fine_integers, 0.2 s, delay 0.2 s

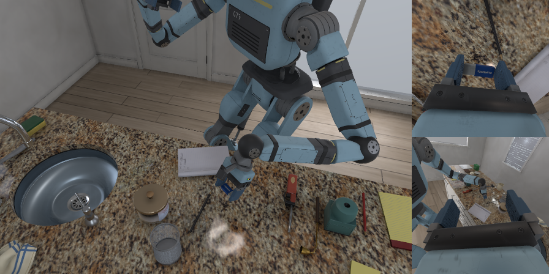R 447 -60 483, -15 99 -7, 91 17 38, 94. L 500 488 75, 44 6 -90, 13 -99 0, 61. Camera 820 934 834, -34 -64 -69, -88 47 0
44735,-6037,48272,-8985,-15967,-13428,9400,50017,48831,7522,-30227,-1989,-7093,6100

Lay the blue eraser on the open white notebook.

44740,-6047,48292,-8982,-15964,-13429,9400,49527,43291,7274,-29290,-5849,-6541,5101
